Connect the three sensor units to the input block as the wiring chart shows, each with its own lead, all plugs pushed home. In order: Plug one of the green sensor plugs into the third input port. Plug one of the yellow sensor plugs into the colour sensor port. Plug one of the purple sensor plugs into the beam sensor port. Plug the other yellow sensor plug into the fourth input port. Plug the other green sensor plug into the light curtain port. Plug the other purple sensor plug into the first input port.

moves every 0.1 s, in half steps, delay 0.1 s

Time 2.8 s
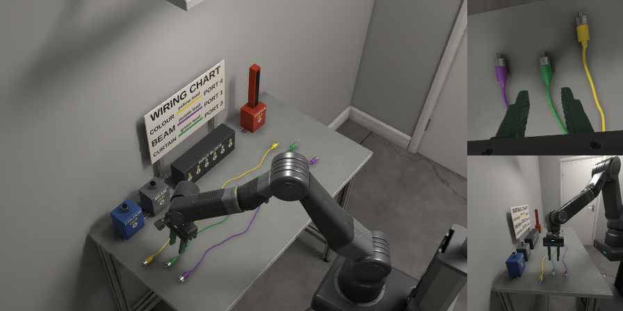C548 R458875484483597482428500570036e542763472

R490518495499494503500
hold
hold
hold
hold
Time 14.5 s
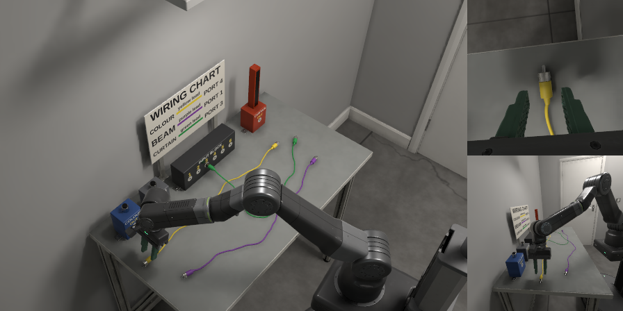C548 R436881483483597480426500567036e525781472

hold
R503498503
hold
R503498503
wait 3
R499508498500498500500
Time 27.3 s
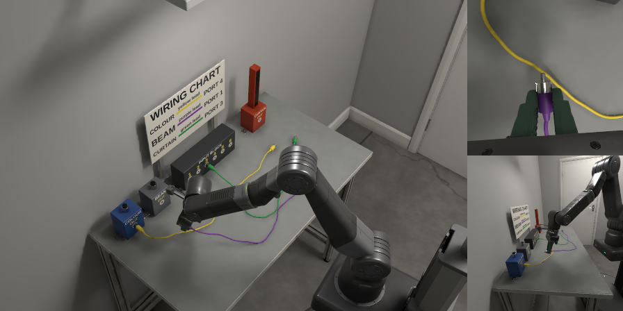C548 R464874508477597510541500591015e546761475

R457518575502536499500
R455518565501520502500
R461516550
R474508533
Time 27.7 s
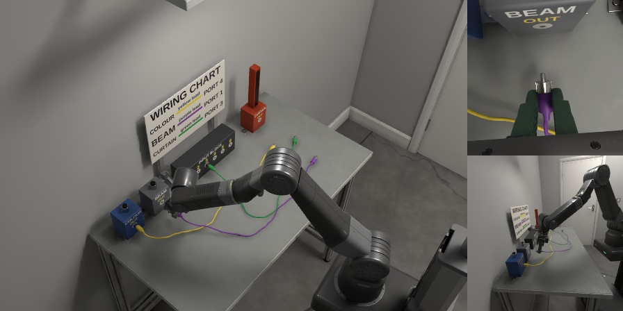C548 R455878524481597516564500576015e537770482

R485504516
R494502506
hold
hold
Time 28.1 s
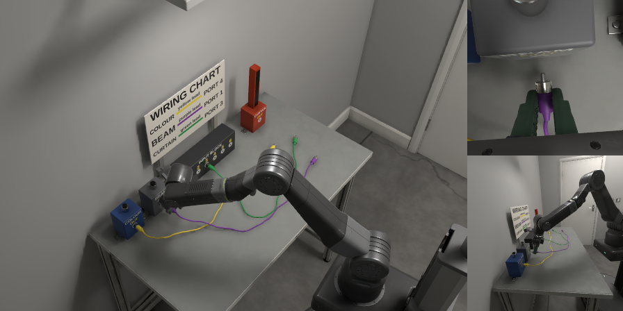C548 R451880528480597516565500576015e533774484

hold
R497496503
R492496507
R489498510
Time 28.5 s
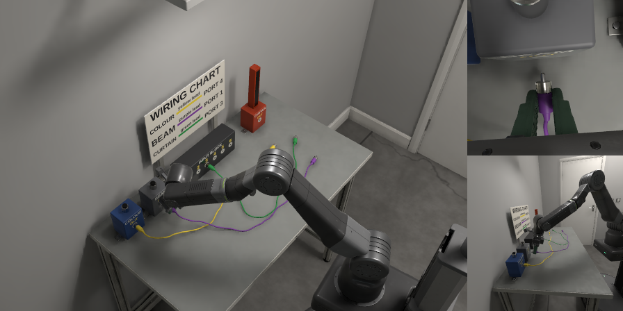C548 R450879529480597517564500576015e533774485

R487498511
R487498511
R489498510500500500500
R491498510
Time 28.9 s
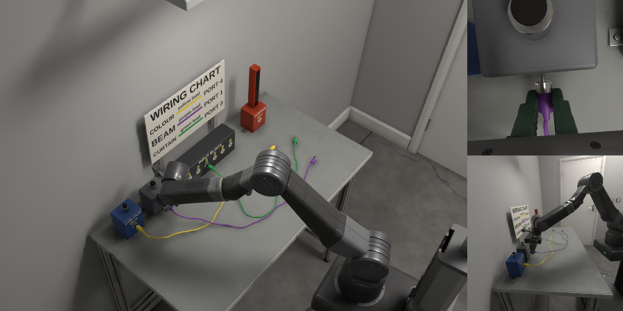C548 R447879531480597516565500576015e531777486

R489498510
R487498511
R485498512
hold
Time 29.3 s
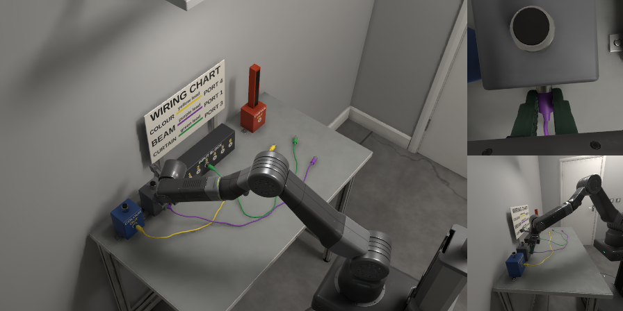C548 R446880532482597516565500576015e529779487

hold
R497498503
R504498499
hold
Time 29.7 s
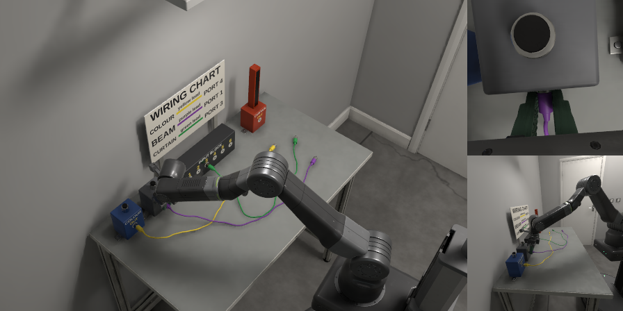C548 R445880533481597516565500576015e529779487

R504498499
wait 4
R503498497
hold
hold
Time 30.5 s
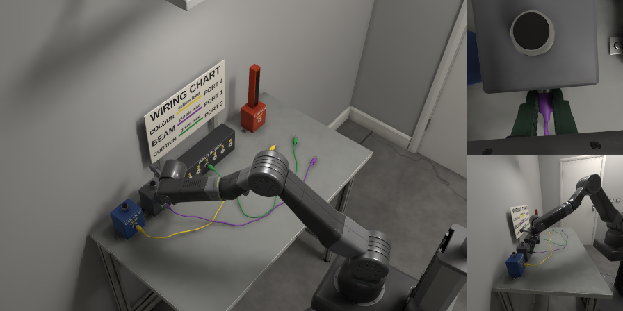C548 R445880533480597517565500576015e530778487

R505498496500500500517
hold
hold
hold
hold
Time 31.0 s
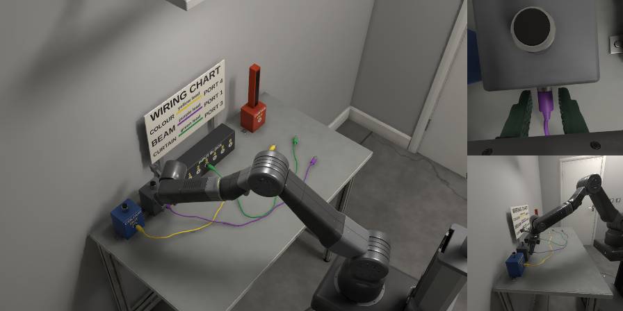C548 R446880532480597517565500576032e530778486

hold
hold
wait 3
R501498502
hold
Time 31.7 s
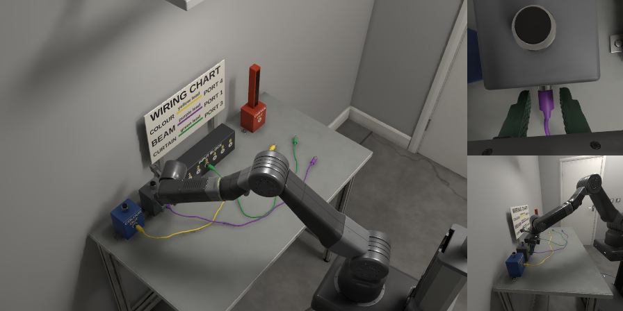C548 R446880532480597517565500576032e530778486

hold
hold
R506486498500500500504
R512472493
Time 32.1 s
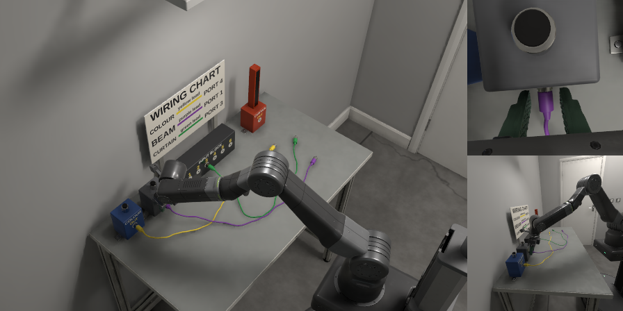C548 R446880532480597517565500576032e530778486

R536452487
R564440488
R593448511500506500500
R610468539500516500500
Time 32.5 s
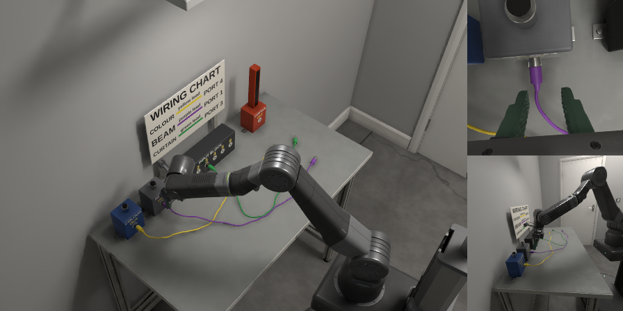C548 R455869530480597517565500576036e537770484

R610484563500526500500
R606490575499534498500
R602494582499542498500
R601494585500548500500
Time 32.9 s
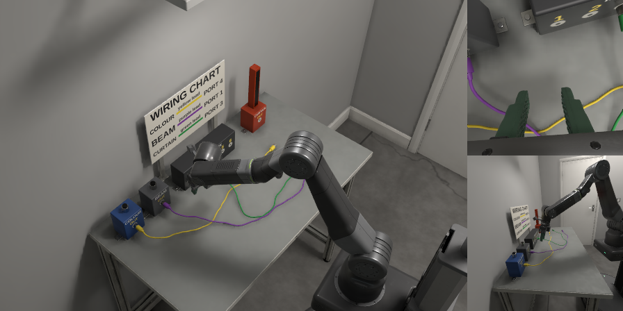C548 R475866542483597520577500564036e551760488

R599498587500552500500
R598500590500552500500
R595504593502552499500
R593504594502552499500
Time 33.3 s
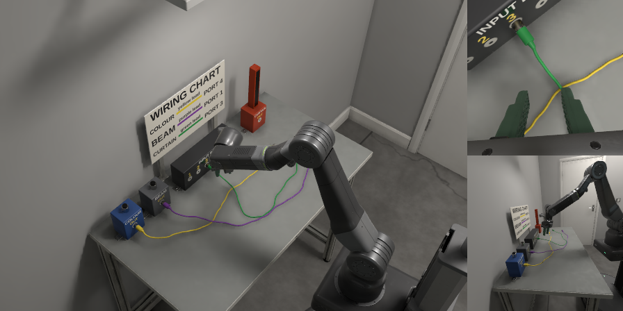C548 R499866563492597524596501528036e558757495

R593508594499552498500
R592510597499550498500
R590514595502550499500
R589518593502552499500
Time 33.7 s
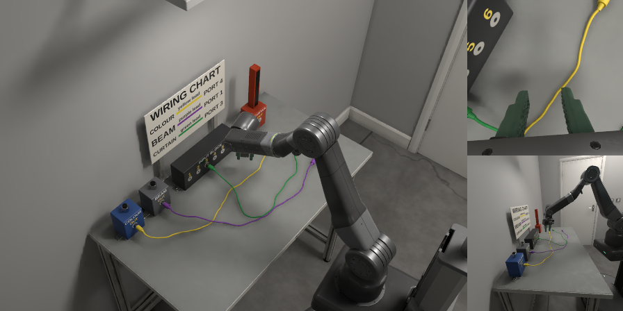C548 R518868583503597525599500490036e562759506

R586522592502552499500
R584530591502550499500
R571538581502546499500
R558544566500540500500
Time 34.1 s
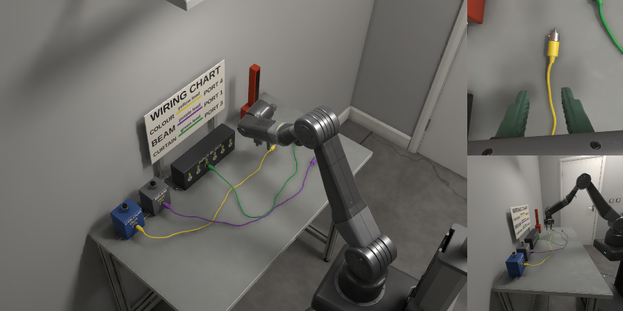C548 R536874603512597523589500454036e565766520

R536538542500528500500
R519526519502516499500
R506510504
R501502497502502499500
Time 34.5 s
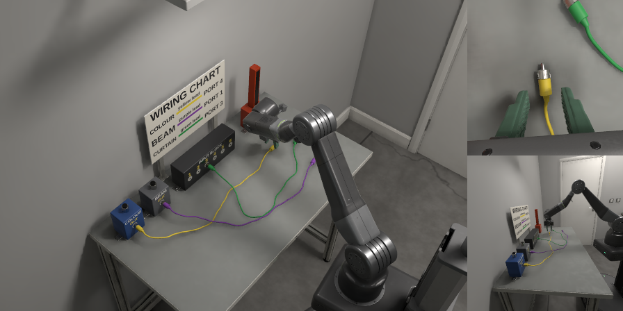C548 R543882611516597520579500438036e565773529

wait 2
R499496498
hold
R502502499500498500500
R505512502500496500500
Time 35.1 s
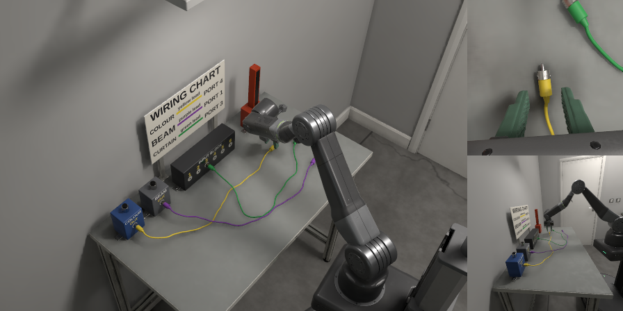C548 R543882611516597520578500438036e565773529

R506522506500496500500
R507528508500496500500
R506528506500496500500
R505524502
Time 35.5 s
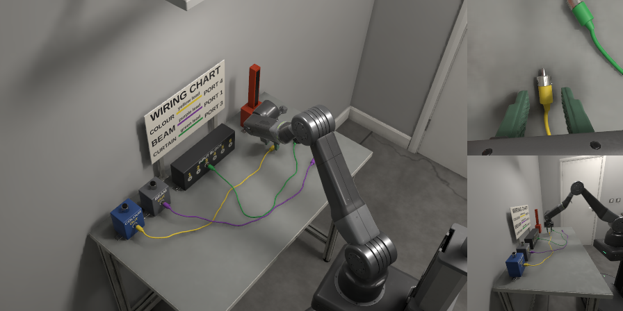C548 R544886613516597521580500440036e564776532

R502514499
R501508497
hold
hold
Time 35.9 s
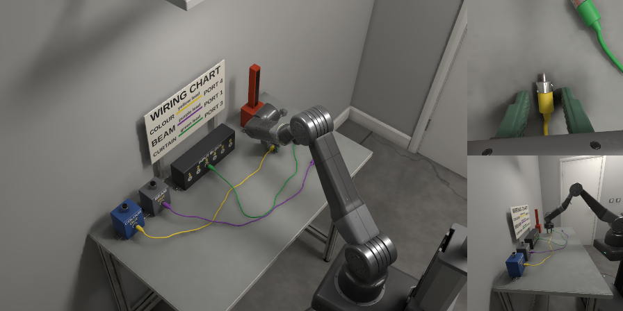C548 R545890614515597521581500441036e564778533

R501500496500500500464
hold
hold
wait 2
R501500497
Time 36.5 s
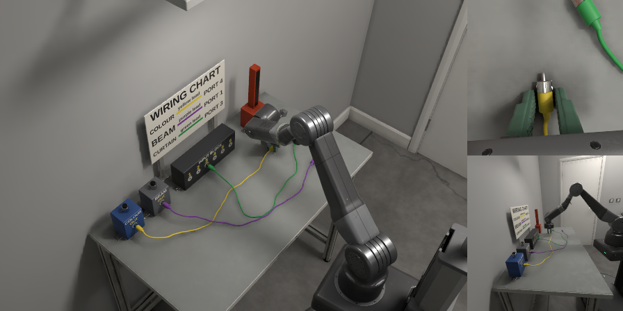C548 R545890613515597521581500441023e564777533

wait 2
R501488497
R498474494500498500500
R489448481500492500500
R478432463500482500500
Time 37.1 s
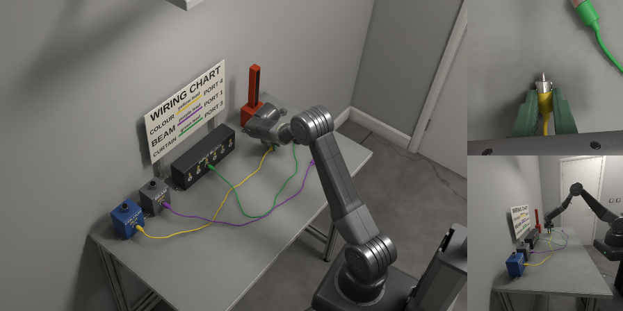C548 R545888613515597521581500442015e564776532

R467436450500466500500
R463454443500450500500
R461474444500442500500
R461484446500442500500
